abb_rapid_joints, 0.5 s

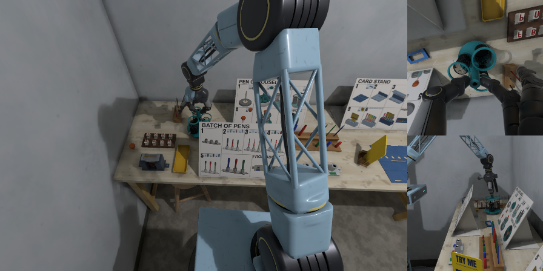R joints -16 38 13 101 -20 38 -38, 705 286 178, 12 -3 -99, 19 98 0, 17, tips 0 -22 175, 30 98 175, 0 18 177, -30 95 176. Torso joints 555. Camera 13 209 897, 59 4 -81, 7 -100 0
MoveAbsJ [-15.8,38.0,13.2,100.5,-20.2,38.4,-37.8], vmax, fine, tool0;
g_MoveTo 16.9;
Set_thumb [0.0,-21.8,175.2];
Set_index [30.3,97.7,175.5];
Set_middle [0.0,18.4,177.2];
Set_ring [-30.3,95.1,175.9];
Set_torso [555.1];

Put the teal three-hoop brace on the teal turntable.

MoveAbsJ [-16.1,39.0,12.8,100.6,-20.6,37.3,-37.4], vmax, fine, tool0;
g_MoveTo 2.4;
Set_thumb [0.0,-12.1,171.9];
Set_index [30.3,97.3,175.7];
Set_middle [0.0,2.5,171.2];
Set_ring [-30.3,95.0,176.0];
